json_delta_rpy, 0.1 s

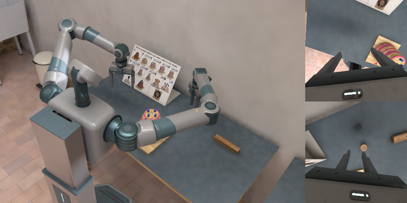R 710 -284 127, -2 1 -100, -58 -82 0, 46. L 484 113 248, 0 0 -100, 36 -93 0, 120. Base. Camera -625 -791 1410, 64 39 -67, 55 -83 4

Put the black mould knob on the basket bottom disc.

{"right": {"position": {"x": 16.4, "y": -10.8, "z": -10.6}, "rotation": {"roll": 0.1, "pitch": 0.1, "yaw": 0.9}}, "left": {"position": {"x": -0.1, "y": -0.4, "z": 0.1}}}
